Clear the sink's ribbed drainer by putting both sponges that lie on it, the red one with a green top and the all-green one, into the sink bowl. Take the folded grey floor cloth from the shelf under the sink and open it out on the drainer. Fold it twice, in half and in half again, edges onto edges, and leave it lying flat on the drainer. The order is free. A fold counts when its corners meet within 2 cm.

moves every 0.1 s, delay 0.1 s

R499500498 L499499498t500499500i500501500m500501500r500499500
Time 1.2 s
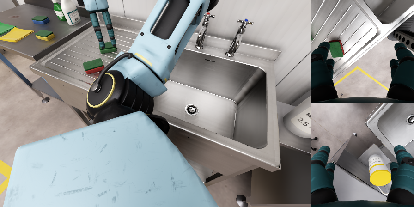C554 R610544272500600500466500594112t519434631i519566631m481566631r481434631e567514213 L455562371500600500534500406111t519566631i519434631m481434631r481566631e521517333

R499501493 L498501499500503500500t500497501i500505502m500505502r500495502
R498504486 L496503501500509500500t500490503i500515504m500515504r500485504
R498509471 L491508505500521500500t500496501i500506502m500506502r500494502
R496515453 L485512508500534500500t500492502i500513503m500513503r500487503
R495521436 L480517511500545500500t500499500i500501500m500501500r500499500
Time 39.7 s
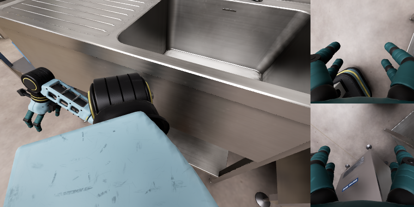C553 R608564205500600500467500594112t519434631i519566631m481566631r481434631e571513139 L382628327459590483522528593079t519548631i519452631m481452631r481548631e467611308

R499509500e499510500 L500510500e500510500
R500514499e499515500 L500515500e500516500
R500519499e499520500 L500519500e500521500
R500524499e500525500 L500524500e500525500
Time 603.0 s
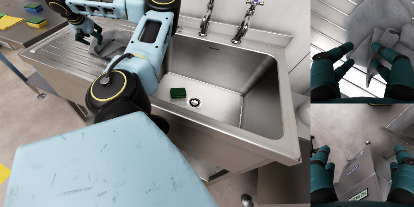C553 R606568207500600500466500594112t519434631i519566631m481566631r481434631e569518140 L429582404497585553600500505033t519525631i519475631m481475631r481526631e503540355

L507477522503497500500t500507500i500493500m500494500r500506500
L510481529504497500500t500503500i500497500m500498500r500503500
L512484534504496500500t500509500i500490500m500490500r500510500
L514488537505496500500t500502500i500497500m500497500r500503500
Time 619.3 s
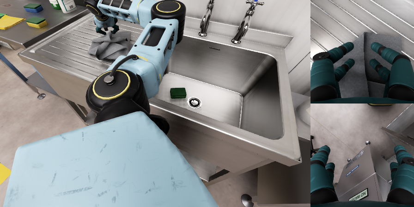C553 R606568207500600500466500594112t519434631i519566631m481566631r481434631e569518140 L438589435485574565597500522026t519522630i519479630m481479630r481521630e508547354

L500505497t500501501i500499501m500499501r500502501
Lt500501501i500498501m500498501r500502501
hold
L499500498
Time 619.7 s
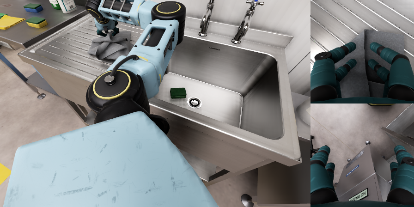C553 R606568207500600500466500594112t519434631i519566631m481566631r481434631e569518140 L439591435485574565597500522027t519522631i519479631m481479631r481521631e508547354

hold
Li500499500
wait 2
L500501499
L500502499
L500504499
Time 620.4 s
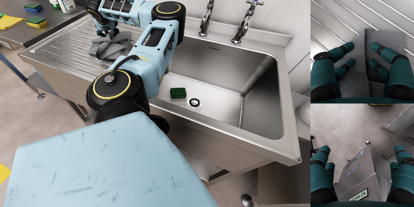C553 R606568207500600500466500594112t519434631i519566631m481566631r481434631e569518140 L439591435485574565597500522028t519522631i519478631m481478631r481522631e508547354

L499505499
L499505499
L499505499
L499505499500500501500
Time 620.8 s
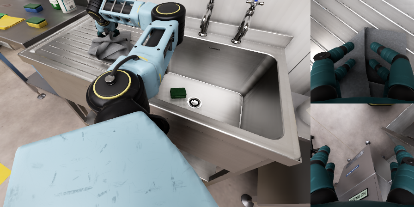C553 R606568207500600500466500594112t519434631i519566631m481566631r481434631e569518140 L439593435485574565597500522028t519522631i519478631m481478631r481522631e508548354

L500505499
hold
hold
hold
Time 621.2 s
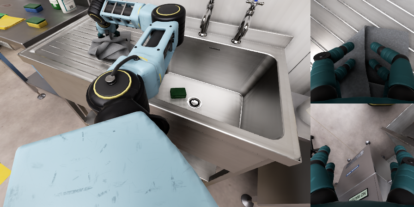C553 R606568207500600500466500594112t519434631i519566631m481566631r481434631e569518140 L439594435485574565597501522028t519522631i519478631m481478631r481522631e508548354

hold
L499500499
L499501498
L498502498
L498503498500500499500
L498503499
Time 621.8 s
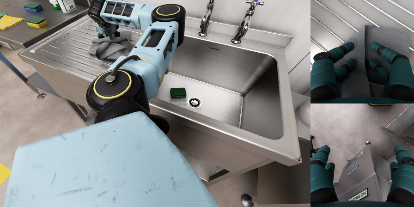C553 R606568207500600500466500594112t519434631i519566631m481566631r481434631e569518140 L438595434485574565597500522028t519522631i519478631m481478631r481522631e508548354

L499504499
L499504498
L499499499m500499500
hold
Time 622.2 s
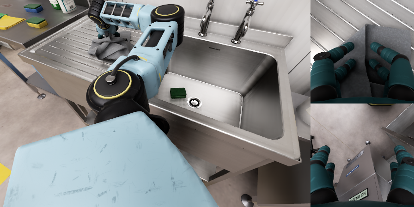C553 R606567204500600500466500594112t519434631i519566631m481566631r481434631e568517138 L439594432485574565598500522028t519522631i519478631m481479631r481522631e508547352

L500499500
Lm500498501
hold
Lm500498501
hold
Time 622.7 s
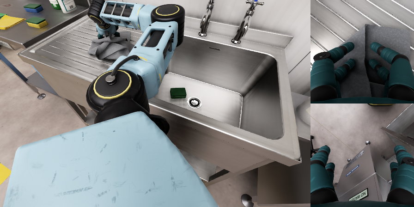C553 R606567204500600500466500594112t519434631i519566631m481566631r481434631e568517138 L439594432486574565598500522028t519522631i519478631m481478631r481522631e508547352

L497499499
L493498498t500497500i500502500m500501500r500498500
L492498498t500494500i500505500m500505500r500495500
hold
Lt500494500i500505500m500505500r500495500
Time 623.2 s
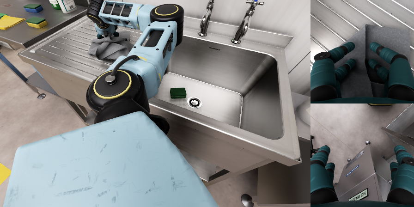C553 R605567205500600500466500594112t519434631i519566631m481566631r481434631e568517138 L437594432486574565598500522021t519518631i519481631m481481631r481519631e507547352

Lt500494500i500505500m500505500r500495500
Lt500494500i500505500m500505500r500495500
Lt500494500i500505500m500505500r500495500
Lt500494500i500505500m500505500r500495500
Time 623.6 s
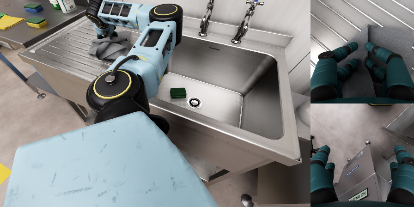C553 R606568207500600500466500594112t519434631i519566631m481566631r481434631e569518140 L437595434485574565598500522008t519511631i519486631m481486631r481514631e507548354

Lt500494500i500505500m500505500r500495500
Lt500494500i500505500m500505500r500495500
Lt500494500i500505500m500505500r500495500
L499498499i500506500m500506500r500494500
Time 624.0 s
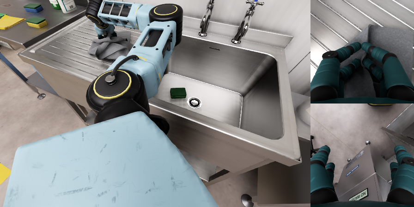C553 R606568207500600500466500594112t519434631i519566631m481566631r481434631e569518140 L436595434485574565597500522000t519504632i519491632m481490632r481510632e507548354

L499497499t500496499i500507499m500507499r500493499
L498495500i500508499m500508499r500492499
L498492501t500495497i500506497m500506497r500494497
L497489501t500491496i500512494m500512494r500488494
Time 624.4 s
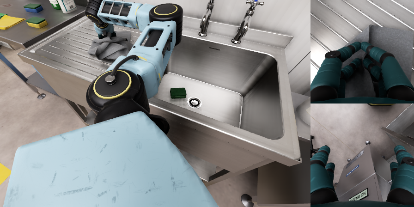C553 R606567205500600500466500594112t519434631i519566631m481566631r481434631e568517138 L437593432486574565598500522000t519504633i519492633m481491633r481509633e507546352

L497487501500499500500t500487493i500519490m500519490r500481490
L496486502t500484491i500524487m500524487r500476487
L496485502
L494484504
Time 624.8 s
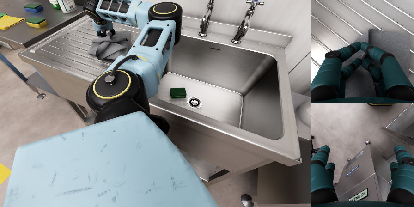C553 R606568207500600500466500594112t519434631i519566631m481566631r481434631e569518140 L436591435485575565597500523000t519502632i519492632m481492632r481508632e506547355

L493483505t500485492
L492483505
L492484505
L494487504
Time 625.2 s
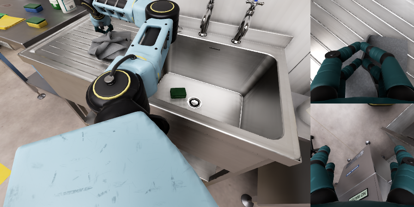C553 R606568207500600500466500594112t519434631i519566631m481566631r481434631e569518140 L433586437485575565597500523000t519502632i519492632m481492632r481508632e503546356

L495490503
L496493501
hold
hold
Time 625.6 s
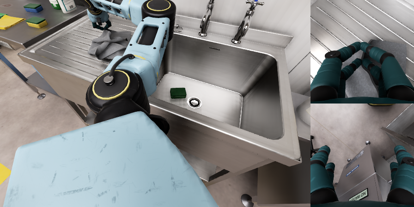C553 R606568207500600500466500594112t519434631i519566631m481566631r481434631e569518140 L432583438485575565597500523000t519502632i519492632m481492632r481508632e501546356

hold
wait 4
L498498501501501500500
L495497503501501499500
L490494506503502498500
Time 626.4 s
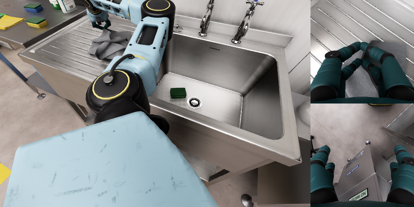C553 R606568207500600500466500594112t519434631i519566631m481566631r481434631e569518140 L432582438485574565597500522000t519502632i519492632m481492632r481508632e500546356

L485492509504502498500
L481491512505503497500
L478492514505503497500
L477495515506503495500
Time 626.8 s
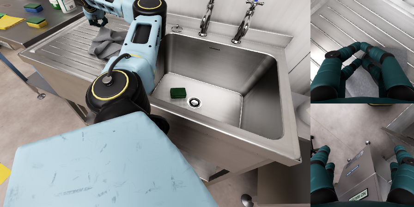C553 R606568207500600500466500594112t519434631i519566631m481566631r481434631e569518140 L427580442489572569598496520000t519502632i519492632m481492632r481508632e493545358

L477500514507503495500
L478504513507502494500
L479508512507502494500
L481511511505502495500
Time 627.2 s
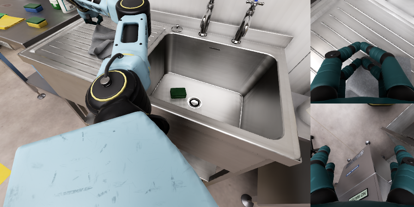C553 R606568207500600500466500594112t519434631i519566631m481566631r481434631e570518140 L420581447495568573598489517000t519502632i519492632m481492632r481508632e482546358

L484513509
L487513508
L490513506
L492510504
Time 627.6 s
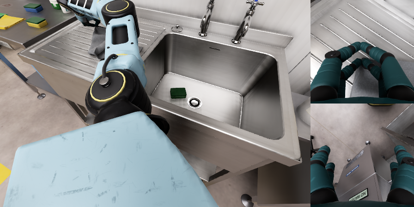C553 R606568207500600500466500594112t519434631i519566631m481566631r481434631e570518140 L416585450498566575598486515000t519502632i519492632m481492632r481508632e474548358

L494508502
hold
hold
hold
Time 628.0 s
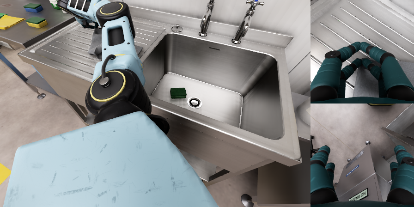C553 R606568207500600500466500594112t519434631i519566631m481566631r481434631e570518140 L415588451498566575598486515000t519502632i519492632m481492632r481508632e471548357

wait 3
L499499499
L499500500
L498502500501499500500
L497504501501498500500
L495507502501497500500
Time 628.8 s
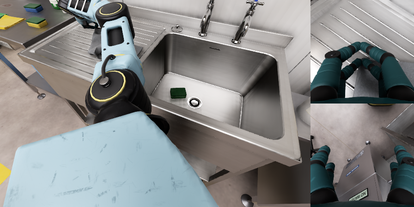C553 R606568207500600500466500594112t519434631i519566631m481566631r481434631e570518140 L414588452497566575598486516000t519502632i519492632m481492632r481508632e471549357

L495509503501497500500
L494510503501497500500
L495510502
L496509501
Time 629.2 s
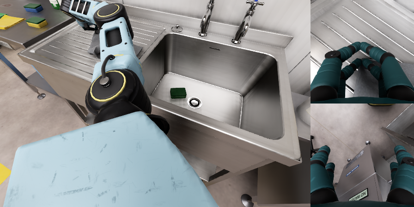C553 R606568207500600500466500594112t519434631i519566631m481566631r481434631e570518140 L413592453495565576597486519000t519502632i519492632m481492632r481508632e469550357

L497507500
L498505499
L498503499
hold
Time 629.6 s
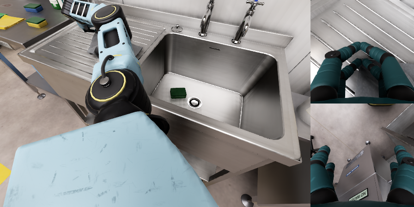C553 R606568207500600500466500594112t519434631i519566631m481566631r481434631e570518140 L412594453495565576597486519000t519502632i519492632m481492632r481508632e468550357

hold
hold
L498499500
L497499501m500522488
Lt500492495i500516491m500516491r500484491
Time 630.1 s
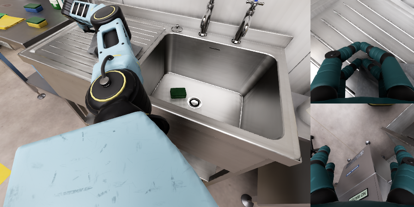C553 R606568207500600500466500594112t519434631i519566631m481566631r481434631e570518140 L412594454495565576597486519000t519502632i519492632m481492632r481508632e467551356

Lt500504498i500503496m500502496r500498496
Lt500512500i500493499m500493499r500507499
Lt500512500i500491500m500491500r500509500
Lm500491500r500509500
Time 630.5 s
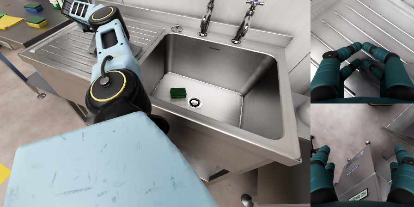C553 R606568207500600500466500594112t519434631i519566631m481566631r481434631e570518140 L412594454495565576597486519008t519512631i519488631m481488631r481513631e466551356

Li500496500m500496500r500504500
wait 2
L499497499
L499494500
L499489501
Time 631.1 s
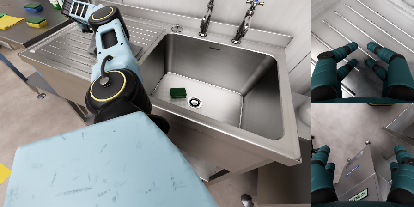C553 R606568207500600500466500594112t519434631i519566631m481566631r481434631e570518140 L411594454495565576597486519016t519516631i519484631m481483631r481517631e466551356

L500484502
L501480502
L503478500t500506500i500494500m500495500r500505500
L505477497499500502500
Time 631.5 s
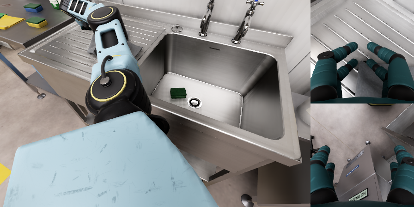C553 R606568207500600500466500594112t519434631i519566631m481566631r481434631e570518140 L412589455495565576597486519016t519516631i519484631m481483631r481517631e465550356

L508476494498500504500m500495500r500505500
L511476491497501505500t500507500i500492500m500492500r500508500
L514476488497501506500t500505500i500494500m500494500r500506500
L515476487496501506500t500510500i500489500m500489500r500511500
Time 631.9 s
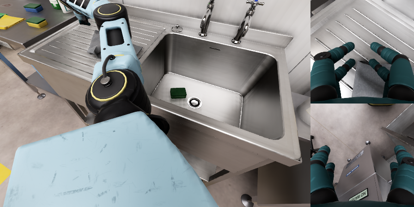C553 R606568207500600500466500594112t519434631i519566631m481566631r481434631e570518140 L414582453493567574598490519032t519525631i519476631m481476631r481524631e472548357

L515478486496501506500t500505500i500495500m500495500r500505500
L516480486495501505500t500511500i500488500m500488500r500512500
L518483485495501505500t500505500i500495500m500495500r500505500
L520486484495502503500t500513500i500487500m500487500r500513500
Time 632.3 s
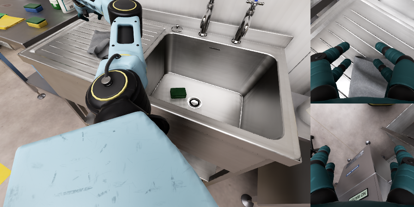C553 R606568207500600500466500594112t519434631i519566631m481566631r481434631e570518140 L419576449489569571598497518052t519535631i519466631m481466631r481534631e482546358

L523489483495502502500t500505500i500495500m500495500r500505500
L526492482494503500500t500513500i500486500m500486500r500514500
L527494482494503499500t500505500i500493500m500494500r500506500
L527496482494503499500t500514500i500484500m500484500r500516500
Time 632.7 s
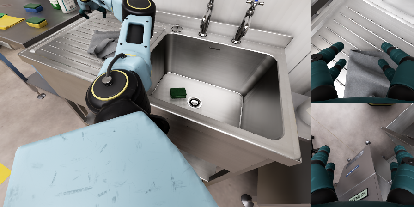C553 R606568207500600500466500594112t519434631i519566631m481566631r481434631e569518140 L426572444489573568599500516074t519546632i519455632m481455631r481545632e491545358

L526498483494503499500
L521499485r500509499
L516499489496501499500t500503499
L509499493
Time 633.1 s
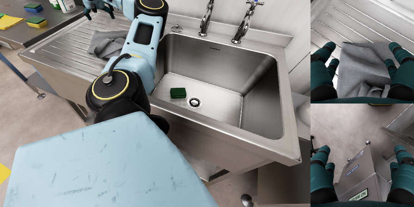C553 R606568207500600500466500594112t519434631i519566631m481566631r481434631e569518140 L434572439492576564599500513098t519557632i519443632m481443632r481557631e497545357

hold
hold
hold
L500500499500499500500t500499501r500499501
